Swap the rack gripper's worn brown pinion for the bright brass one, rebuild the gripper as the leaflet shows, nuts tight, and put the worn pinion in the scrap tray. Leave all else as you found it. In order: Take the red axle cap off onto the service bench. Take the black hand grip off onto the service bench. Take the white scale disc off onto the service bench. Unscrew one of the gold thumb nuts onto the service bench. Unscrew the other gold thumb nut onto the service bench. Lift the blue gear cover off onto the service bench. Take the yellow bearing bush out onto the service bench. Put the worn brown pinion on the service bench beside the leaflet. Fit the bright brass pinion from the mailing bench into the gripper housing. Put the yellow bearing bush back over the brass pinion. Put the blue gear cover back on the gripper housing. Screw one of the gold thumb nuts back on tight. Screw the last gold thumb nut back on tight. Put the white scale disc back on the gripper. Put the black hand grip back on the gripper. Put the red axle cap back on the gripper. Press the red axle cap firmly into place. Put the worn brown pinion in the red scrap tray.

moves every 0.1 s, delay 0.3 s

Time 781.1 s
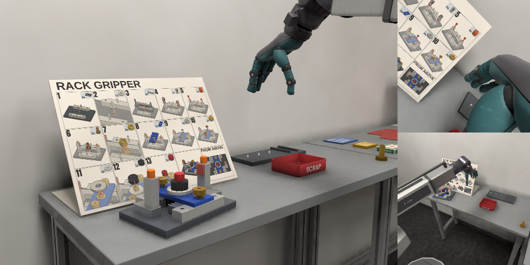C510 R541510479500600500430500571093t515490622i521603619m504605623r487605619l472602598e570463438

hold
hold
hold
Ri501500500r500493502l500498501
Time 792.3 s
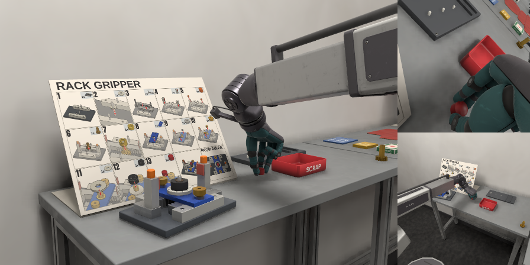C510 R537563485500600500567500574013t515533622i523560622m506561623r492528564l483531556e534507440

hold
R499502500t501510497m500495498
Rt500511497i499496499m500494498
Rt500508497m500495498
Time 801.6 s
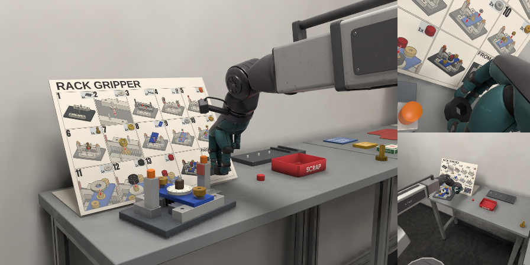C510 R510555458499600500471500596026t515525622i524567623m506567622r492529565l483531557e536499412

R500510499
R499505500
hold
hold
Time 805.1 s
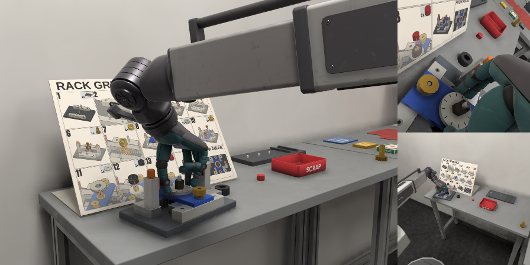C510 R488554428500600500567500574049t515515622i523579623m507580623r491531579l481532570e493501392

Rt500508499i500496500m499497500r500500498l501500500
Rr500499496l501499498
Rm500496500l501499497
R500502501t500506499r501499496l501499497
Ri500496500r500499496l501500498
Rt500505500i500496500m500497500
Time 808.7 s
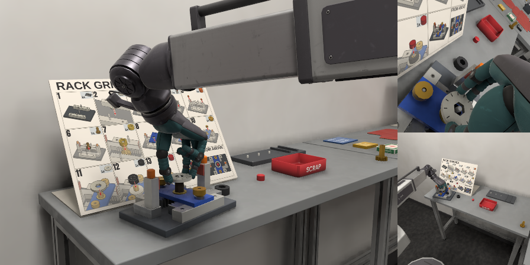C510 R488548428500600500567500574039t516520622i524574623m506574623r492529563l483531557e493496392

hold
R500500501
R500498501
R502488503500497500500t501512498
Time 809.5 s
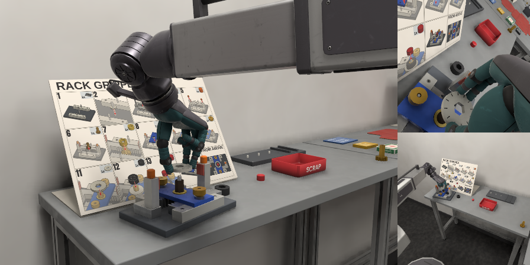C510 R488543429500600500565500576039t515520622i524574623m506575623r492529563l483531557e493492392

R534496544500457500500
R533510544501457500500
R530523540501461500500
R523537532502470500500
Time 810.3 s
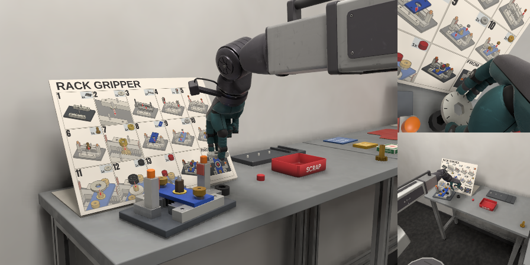C510 R509546457502600500476500597039t515520622i524574623m506574623r492529563l483531557e532491410

hold
hold
hold
hold
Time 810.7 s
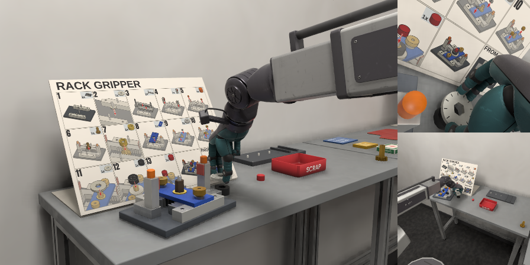C510 R510558459502600501470500595039t515520622i524574623m506574623r492529563l483531557e536503413

R501507500
R501512500
R501513501
R500510501499499500500
hold
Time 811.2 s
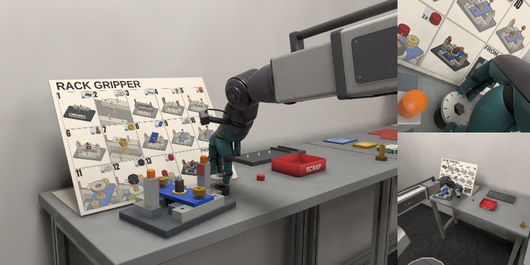C510 R511559459502600501470500595039t515520622i524574623m506574623r492529563l483531557e536504413

R500502500
hold
hold
Rt501509498i500496500m500496499l501500500
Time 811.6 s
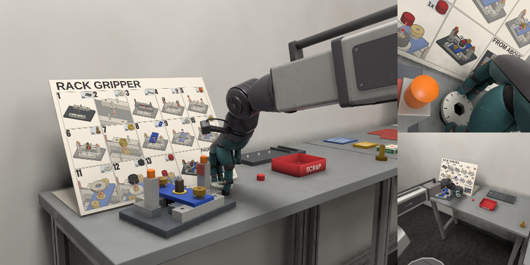C510 R511563459502600500469500595039t515520622i524574623m506574623r492529563l483531557e536507414

R500500501t500503500i500499500m500499500l501500500
Rt500499500i500501500m500501500r500500501l500500501
Rr501500500l500500501
Rt500499500i500501500m500501500r500500499l501500500
R501498500i500501500m500501500r500500499l501500500
R500487500t500497500i500503500m500503500
R500474499t500494500i500506500m500506500r499500503l500500503
R499461498t500493500i500507500m500507500r499501506l500501509
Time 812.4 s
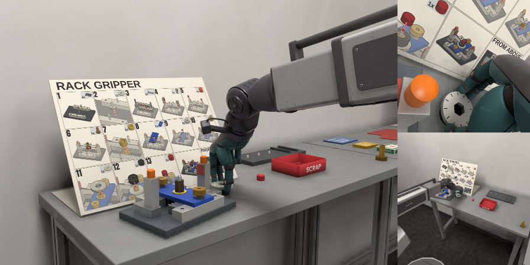C510 R511563459502600500469500595043t515518622i524575623m506576623r493529564l482531557e536507414

R498453497500499500500l500501507
R498448495500498500500i500503500r499502509l501500507
R499446491500496500500r499501507l500500505
R497447485500494501500r500501506l500500505
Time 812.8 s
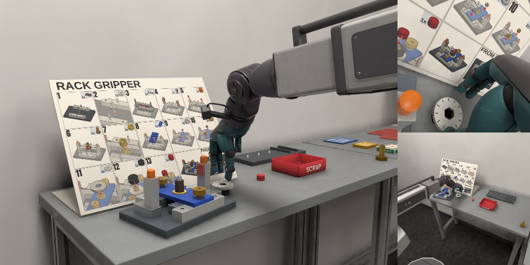C510 R511553458502600500469500595053t515513622i524581623m507581623r492529567l482531560e537499413

R493450479500493501500r500501503
R489457471499490500500l500501502
R486464464499487500500l500501502
R484475459500485500500
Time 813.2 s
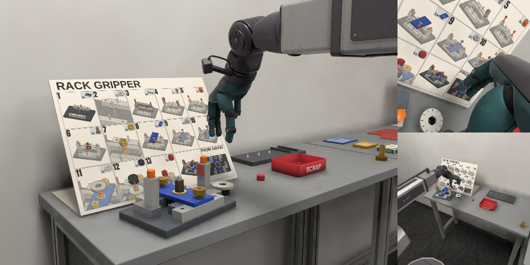C510 R510531454501600501464500593058t515511622i524584623m507584623r491530576l482531568e538481409

R483488456500484500500l500501501
R484505458499485500500
R486518465499488501500
R489524476499491501500
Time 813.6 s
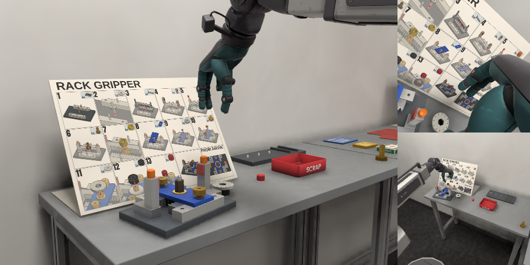C510 R506516442501600501451500587058t515510622i524584623m507584623r491531578l482531570e538468398

R492526486499494500500
R493534492499496500500
R494543493499497501500
R496549495499497501500
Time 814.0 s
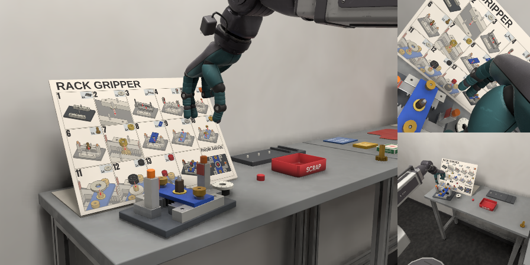C510 R499520424500600501435499576058t515510622i524584623m507584623r491531578l482532570e537472388

R499549496
R502537496
R504523495
R503511497
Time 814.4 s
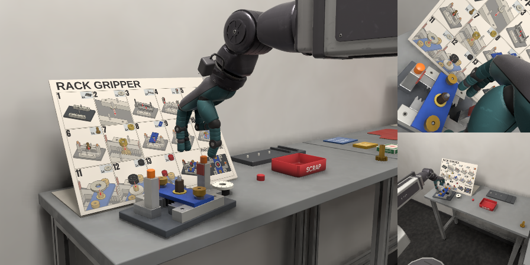C510 R497537421500600500431500572058t515510622i524584623m507584623r491531578l482532570e536486386

hold
hold
hold
hold
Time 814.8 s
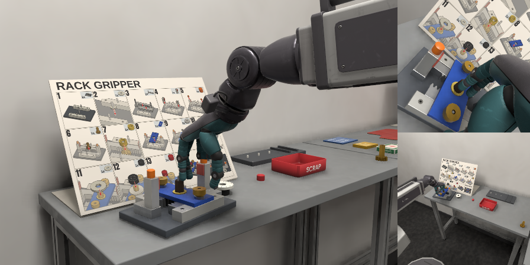C510 R498548419500600500430500572058t515510622i524584623m507584623r491531578l482532570e537495384

R500506502t500502500i500499500m500498500
R500512502t500506500i500496500m500494500
R499514502t500509500i500492500m500491500
R499511502t500511500i500490500m500489500
Ri500491500m500494500
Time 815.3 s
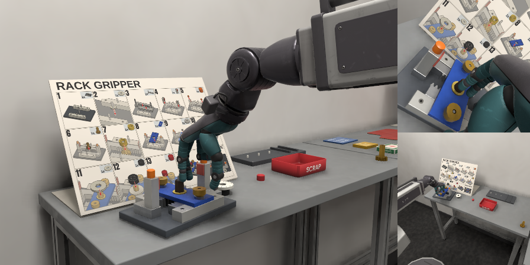C510 R498549419500600500430500572058t515511622i524584623m507584623r491531578l482532570e537495384

R500502501i500496500m500496500
Rt500494499i500498499m500498499
Rt500501499i499495500m500495499r500499498l501500499
Ri500497500m500498500r499500500l501500501
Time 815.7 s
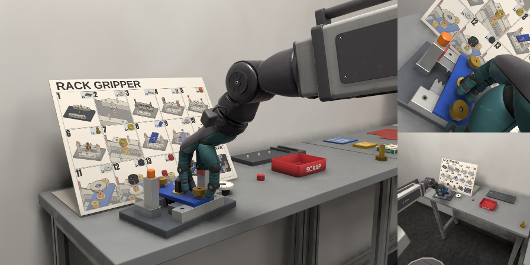C510 R497553420500600500430500572039t515520623i524575623m507573623r491531578l482532570e537499385

R501500501500499500500t500503500i500497500m500496500r499500500
Rt500504500i500495500m500496500r500500501
R501499501500499500500t500504500m500495500
Rt500505500i500495500m500495500
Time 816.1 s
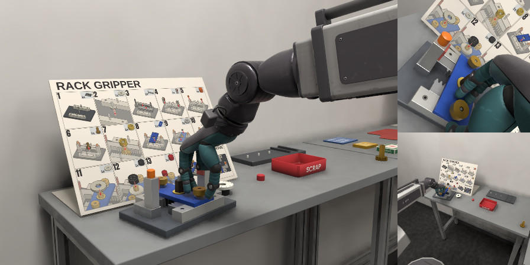C510 R497554419500600500430500572032t515522622i523569623m506569623r491531577l482532569e537499385

R500499501500499500500t500504500i500494499m500495500r500500499
R500500501499498500500t500504500i500499500m499500500
R500500501499497500500t500501500m500501500
R500500501500494500500t501510497i499494499m500494497r500500498l501500499
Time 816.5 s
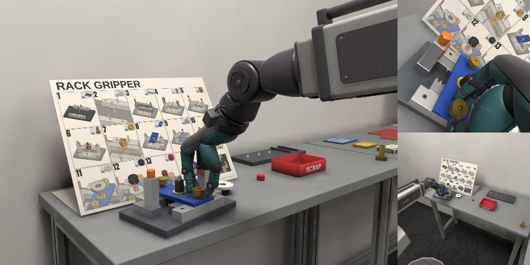C510 R498553420500600500429500571023t515526622i524564623m507564623r491531579l482532571e537499385

R500500501500485500500t502521492i498487497m500487495r500499496l501499497
R500500501500474500500t503529488i498483495m499484493l502499496
R500499501500466500500r500499496l502499496
R500499501500462500500t502528488i497483495m499485494r500499496l502500496
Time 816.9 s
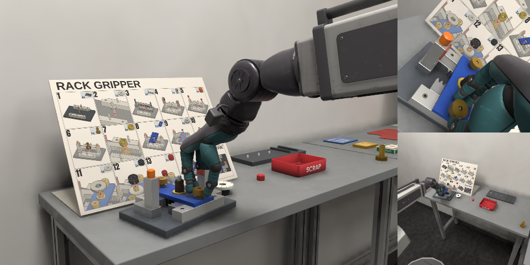C510 R498553420500600500427500568021t515528622i524564623m506564623r491531579l482532571e538499386

R500499501499464501500r500499496l501499496
R500499501499469501500r500499496l501499496
R500499501500480500500r500499496l501499496
Rr500499496
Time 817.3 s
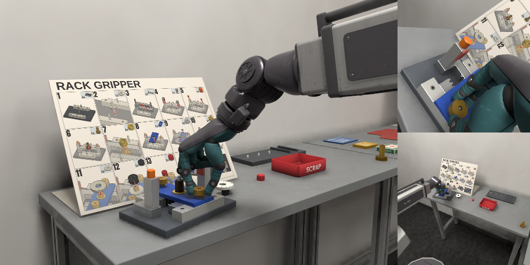C510 R498553420500600501404500529017t516530622i524562623m506561622r492530574l483531565e541499396

Rt502525489i498486496m499489495r500499496
Rt502520492i499488497m499491496r500499496l500501499
R501500501499500500500t501515495i499491498m499493497
Rt500505498i499497499m500498499r500501500l500500501
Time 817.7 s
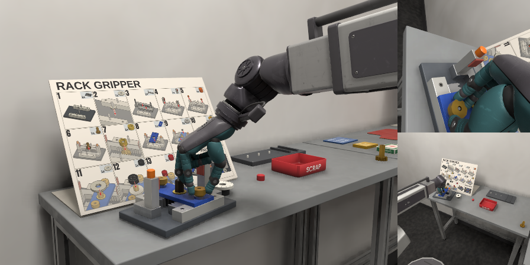C510 R497553420500600501400500499016t516530622i523562623m506560623r492529570l484529561e540499404

Rt499500500i499500500m501500500r500501502
R500500500500499500500t500499500i499500500m501500500l500500501
Ri500501500m501500500
R500500500500499500500t500499500m500501500l501500500
R501500501500501500500t500498500i500503500m500503500
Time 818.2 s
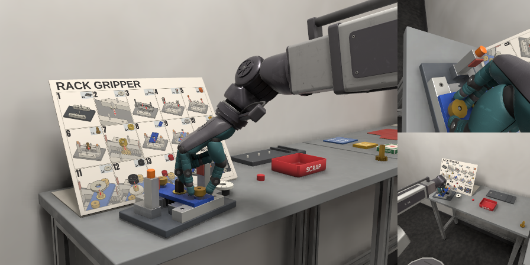C510 R497553420500600500400500499020t515528622i524564623m506562623r492529569l483530559e540499404

R501501501500513500500t500494499i500507499m500508499r500500503l500500503
R500502502500526500500t500493500i500509500m499512499r500501503l499501505
R496500510500532500500t500495500m500509499r500500504
R492499519500530500500m500504500r500501503l499502507
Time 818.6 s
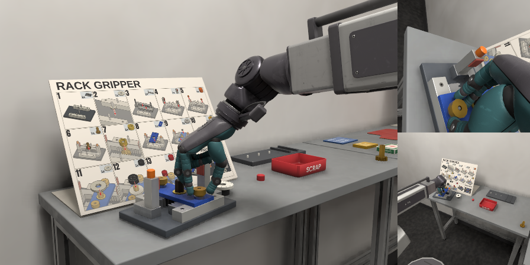C510 R498553420500600500400500500024t515526622i523566623m507564623r492529570l484530560e540499404

R487498520500519500500r499501503
R484500518m499510503r499501503l500501502
R480503509500502500500t500502500m499517505r500501502l500501502
R478504501t501506500m499523507l500501502
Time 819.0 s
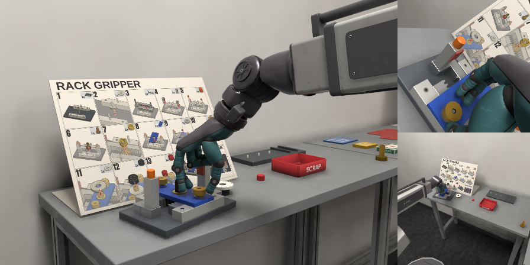C510 R496553422500600499407500536034t515521622i524574623m508565620r492529574l483531565e539499397

R479504494t502508500i500513501m500530508r500501501
R482504488t505509500i500518502m500537509l500500502
R488505484499500499500t508510499i500521502m502542509
R495507482t510510499i499516501m503545508
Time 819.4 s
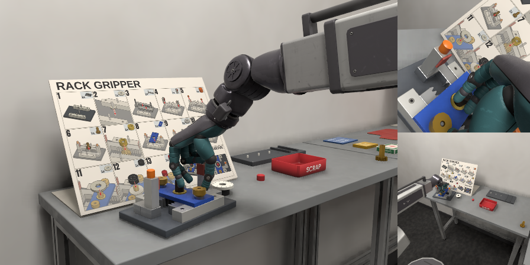C510 R492552425499600501410499543026t510515622i523560621m505552615r492531577l482532569e535499399

R502508485t514509499i499500500m504549507
R509507495t523508501i500494500m504545503
R511506504t526509501m500502500
R509506510t525508500m499478500
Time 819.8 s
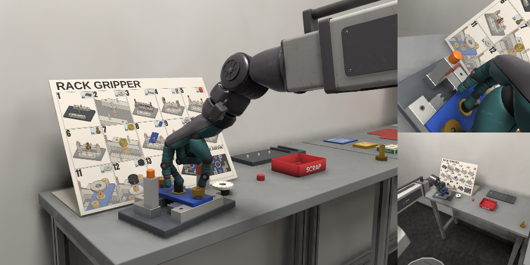C510 R491551420499600501410499543043t496519620i523581623m506574623r491532578l482532570e534498394

R502507515t521505500m498474500
R496507516t516505500m497475499
R490508513t510507500m497473497
R485508509m497472496
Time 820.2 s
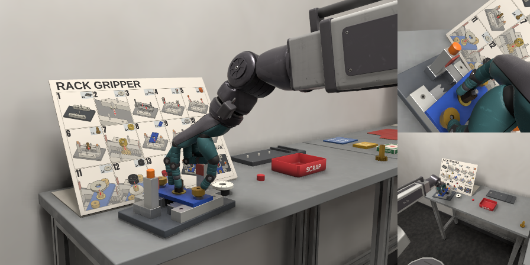C510 R494551421500600500410500543047t515524620i523575623m509597624r491532578l482532570e537497395

R483508504t505515499i499506500m497474494
R483508497t504521498i499510501m498477494
R488508490t503527497i499510501m499481494
R494507484t502533495i500502500
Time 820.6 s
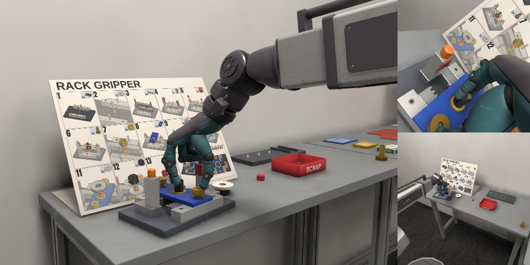C510 R491551425502600498409502542049t524508623i524566622m506580624r491532578l482532570e534497400

R501507483t505536494i501498500
R508507485t509538492
R512507494t515537492m501489496
R511507502t517532492m501505502
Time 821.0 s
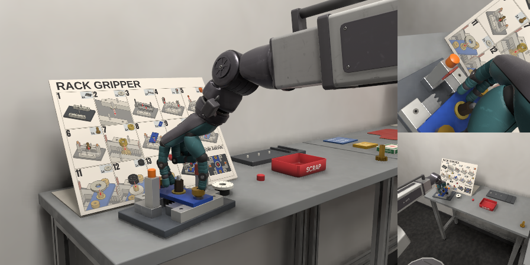C510 R489551422502600499409503542054t511506624i523576623m505573623r491532578l482532570e531497397

R508506508t517526492m501513504
R503506513t514522493m501513504
R496505516t510519494
R489505516t505517495m500506502
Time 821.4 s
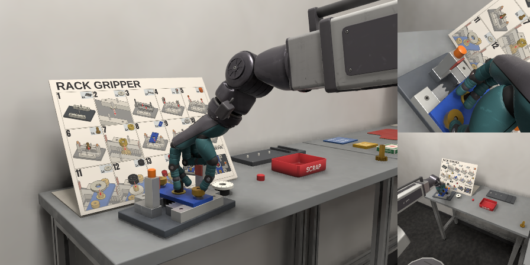C510 R494551420501600500410501543028t512524621i524574623m506561619r491532578l482532570e536497394

R482505512t501518495m500508502
R478506506t499521495m500512503
R478506499t497525494i499506500m501516504
R479507493t497530493i499511501m501522505
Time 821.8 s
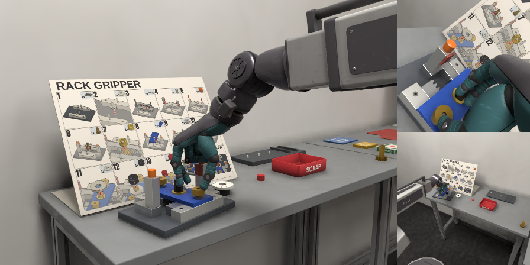C510 R494551425501600499410501543033t527520622i525571623m506565621r491532578l482532570e536498398

R483507487t496533492i499512501m503528507
R497501500500500500500t495537490m504530507 B500500500
R499502504t498539489i500501500m504535509
Rt501538488i500496500m504536507
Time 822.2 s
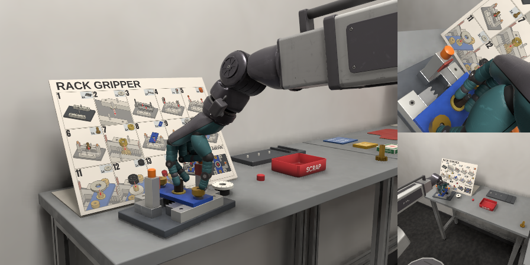C510 R492551424501600499410501544037t522511623i524570623m504556617r491532578l482532570e533497399

Rt499537487m503537506
Rt499537487m503538506
Rt498537486m503540505
Rm502541504
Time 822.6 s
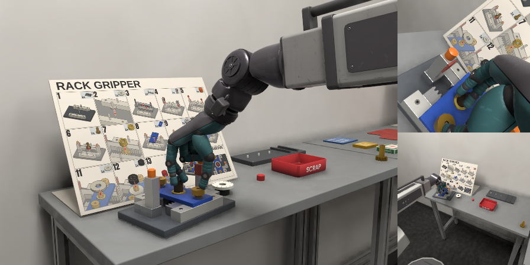C510 R493550423501600499410501544036t518517623i523574623m507562619r491532578l482532570e534497397

Rt499536486m502541503
Rt501507497m502543502
Rt500479509m501546503
Rt500474510m500546503
